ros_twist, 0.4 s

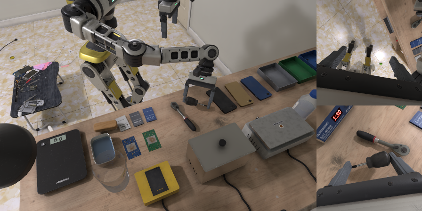R 600 -252 51, 3 -59 -81, -100 -5 0, 94. L 400 -58 246, 0 0 -100, 0 -100 0, 110. Camera 685 -815 732, -26 56 -78, 92 39 -3

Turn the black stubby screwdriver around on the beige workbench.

right_twist: {linear: {x: -0.045, y: 0.059, z: -0.066}, angular: {x: 0.00, y: -0.01, z: -0.18}}
right_gripper: {position: 0.091}
left_twist: {linear: {x: 0.000, y: 0.000, z: 0.000}, angular: {x: 0.00, y: 0.00, z: 0.00}}
left_gripper: {position: 0.110}
